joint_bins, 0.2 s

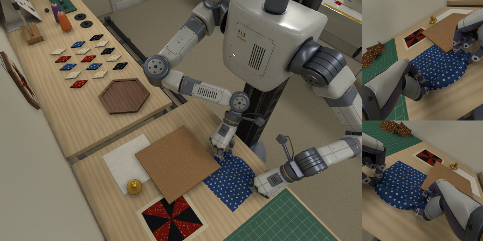R joints 70 0 -105 116 -154 93 -57, 352 146 15, 1 25 -97, 100 2 1, 16, tips 18 22 125, 16 63 125, 6 43 74, -10 40 66, -22 39 59. L joints -28 42 20 134 57 -67 9, 362 293 15, -4 -25 -97, -98 22 -2, 2, tips 16 -24 124, 19 -37 120, 6 -44 65, -10 -40 58, -21 -40 53. Torso joints 668. Base. Camera 776 359 859, -39 -44 -81, -75 67 0

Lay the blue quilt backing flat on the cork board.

128 128 128 128 128 128 128 33 127 129 128 128 127 128 128 128 128 128 128 128 128 128 128 128 128 128 128 128 128 128 0 128 128 128 128 128 128 128 128 127 128 127 127 128 128 128 128 128 128 128
